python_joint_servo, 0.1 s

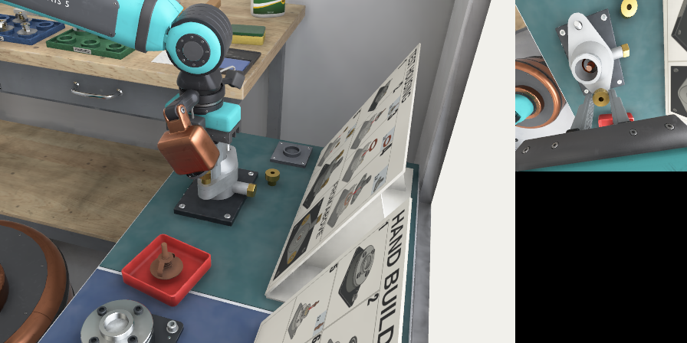R joints -22 4 102 0 74 104, 641 237 97, 0 0 -100, 99 14 0, 27. Camera 1038 -321 569, -39 72 -57, 87 49 3
arm.servo_j([-0.388, 0.065, 1.784, -0.001, 1.288, 1.816])
arm.gripper.move(0.027)

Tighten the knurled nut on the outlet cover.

arm.servo_j([-0.389, 0.065, 1.785, -0.002, 1.289, 2.079])
arm.gripper.move(0.000)
